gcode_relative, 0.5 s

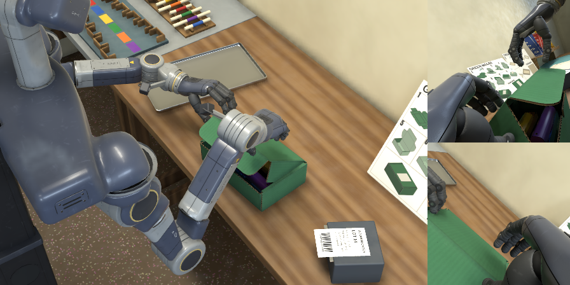R 479 -78 185, 12 20 -97, 92 35 19, 47, tips 15 16 124, 21 78 125, 4 78 125, -12 78 122, -27 80 109. L 480 99 124, 14 -73 -67, -50 53 -68, 40, tips 15 -19 124, 21 -74 125, 4 -74 125, -12 -75 122, -27 -77 109. Base. Camera -173 -942 1259, 37 61 -70, 84 -54 -3

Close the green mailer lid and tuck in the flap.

T1 G91 G1 X-10.4 Y45.7 Z-8.6 A-8.3 B5.9 C-12.4 S50.0
T1 M100 (thumb) -0.2 -1.4 0.0
T1 M100 (index) 0.0 1.1 0.0
T1 M100 (middle) 0.0 1.9 0.1
T1 M100 (ring) 0.0 2.2 -0.1
T1 M100 (little) 0.1 1.9 0.0
T2 G91 G1 X0.0 Y0.3 Z-0.1 A0.0 B0.0 C0.0 S38.9
T2 M100 (index) 0.4 -1.0 0.8
